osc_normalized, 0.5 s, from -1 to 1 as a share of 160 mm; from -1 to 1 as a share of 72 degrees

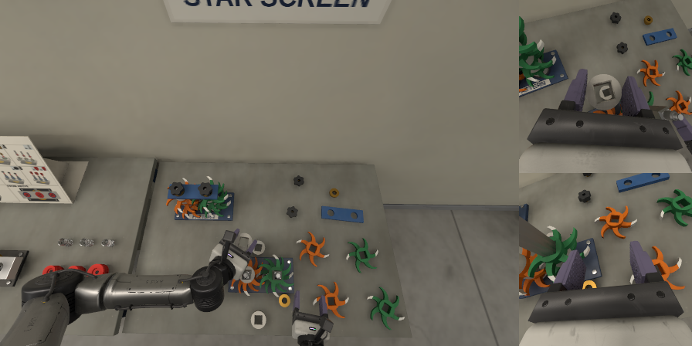R 141 -155 130, 88 -15 -46, -17 -99 0, 67. L 303 47 234, 69 -42 -58, -52 -85 0, 51. Base. Head 0 66. Camera 220 0 918, 41 0 -91, 0 -100 0

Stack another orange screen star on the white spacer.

[-0.075, -0.481, -0.246, -0.006, 0.000, 0.019, -0.42, -0.443, -0.463, 0.113, 0.001, 0.001, 0.115, 0.09, 0.000, 0.000, 0.000, 0.000, 0.000]
